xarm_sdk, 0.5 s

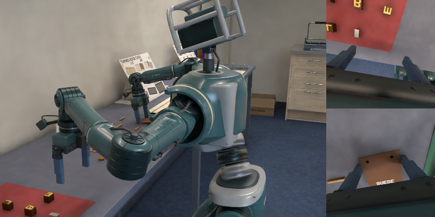R 475 -455 12, -17 0 -99, 0 -100 0, 89. L 311 388 115, 0 0 -100, -2 -100 0, 109. Base. Camera -267 1193 557, 35 -90 -26, -93 -36 0
right.set_servo_cartesian([475.0, -454.6, 11.6, -179.9, 9.9, 0.2])
right.set_gripper_position(689)
left.set_servo_cartesian([311.0, 387.5, 115.2, -179.9, -0.2, -1.3])
left.set_gripper_position(842)
base.move(0.0, 0.0, 0.0)

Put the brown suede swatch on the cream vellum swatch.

right.set_servo_cartesian([475.3, -434.4, 54.0, -179.8, 9.9, 0.2])
right.set_gripper_position(595)
left.set_servo_cartesian([311.1, 387.6, 115.2, -179.9, -0.2, -1.3])
base.move(-0.1, -0.1, 0.0)
